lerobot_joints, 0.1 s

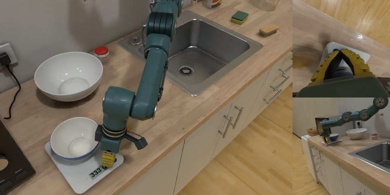R joints -37 56 21 9 -9 -75 88, 554 298 25, 24 0 -97, 74 64 18, 0. Torso joints 337. Base. Camera 719 644 688, -47 -51 -72, -74 67 0
{"j1.pos": -36.8, "j2.pos": 56.3, "j3.pos": 20.7, "j4.pos": 9.0, "j5.pos": -8.7, "j6.pos": -75.2, "j7.pos": 88.1, "grip.pos": 0, "t1.pos": 337.5, "forward.pos": 0.0, "left.pos": 0.0, "turn_left.pos": 0.0}

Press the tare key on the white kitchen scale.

{"j1.pos": -36.7, "j2.pos": 57.1, "j3.pos": 18.9, "j4.pos": 9.0, "j5.pos": -8.7, "j6.pos": -74.2, "j7.pos": 88.2, "grip.pos": 0, "t1.pos": 337.2, "forward.pos": -0.2, "left.pos": 0.0, "turn_left.pos": 0.0}
